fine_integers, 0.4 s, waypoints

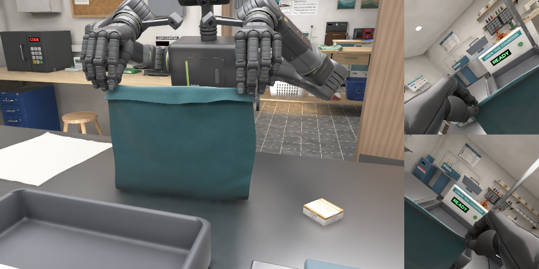R 747 10 237, 47 5 -88, 88 11 47, 0, tips 15 40 125, 21 53 126, 4 49 126, -13 47 122, -28 49 109. L 723 254 237, 47 5 -88, -88 -11 -47, 0, tips 15 -37 126, 21 -50 125, 4 -47 126, -12 -47 122, -28 -48 109. Camera 1257 343 340, -90 -28 -33, -29 96 -1
74669,1019,23724,18385,20716,5146,0,1505,3980,12546,2108,5315,12622,445,4890,12643,-1251,4738,12206,-2768,4887,10923,72303,25418,23689,-20502,18201,-4591,0,1487,-3740,12562,2067,-4997,12543,404,-4722,12564,-1249,-4676,12194,-2787,-4846,10927

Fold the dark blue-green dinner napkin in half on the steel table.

74871,1098,25804,18385,20723,5131,0,1660,5424,12056,2040,4464,12372,478,4350,12381,-1249,4775,12203,-2764,4963,10921,72600,25460,25722,-20509,18211,-4601,0,1614,-5448,11976,2014,-4408,12255,395,-4374,12375,-1248,-4709,12192,-2779,-4923,10925
